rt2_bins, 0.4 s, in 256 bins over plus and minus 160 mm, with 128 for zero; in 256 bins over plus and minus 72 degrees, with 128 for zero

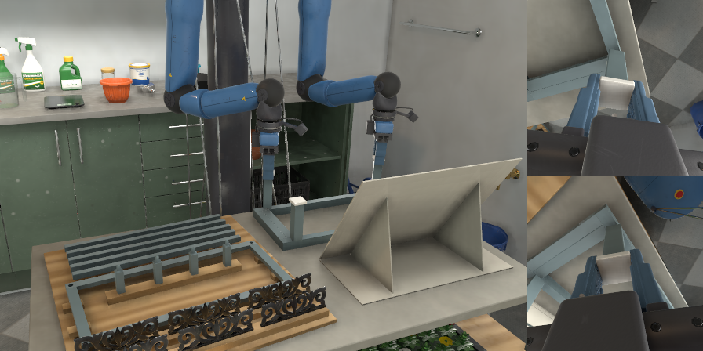R 316 -109 982, 0 0 -100, -84 54 0, 33. L 380 246 981, 0 -1 -100, -79 62 0, 33. Base. Camera 1412 -826 1492, -78 50 -37, 53 85 2

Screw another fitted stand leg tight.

0 128 128 128 128 128 124 105 128 128 127 128 128 128 105 128 128 128
